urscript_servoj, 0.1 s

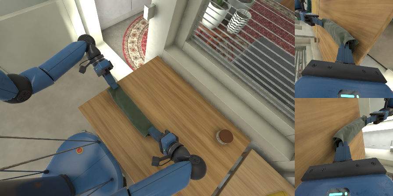R joints 16 5 83 56 -102 -3, 452 -137 43, 0 84 -54, 14 54 83, 2. L joints 17 6 83 55 -103 -2, 452 141 45, 0 -84 -55, -15 54 -83, 2. Torso joints 688. Base. Camera 293 -200 679, 35 27 -90, 76 -65 9
servoj([0.2854, 0.0923, 1.4405, 0.9700, -1.7841, -0.0547]) # right
rq_move(250) # right
servoj([0.2935, 0.0982, 1.4415, 0.9673, -1.7989, -0.0427]) # left
rq_move(249) # left
set_torso([0.688])
set_base([0.000, 0.000, 0.0000])

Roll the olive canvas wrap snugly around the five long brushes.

servoj([0.2843, 0.0934, 1.4375, 0.9699, -1.7826, -0.0555]) # right
rq_move(255) # right
servoj([0.2936, 0.0981, 1.4419, 0.9672, -1.7990, -0.0417]) # left
rq_move(248) # left
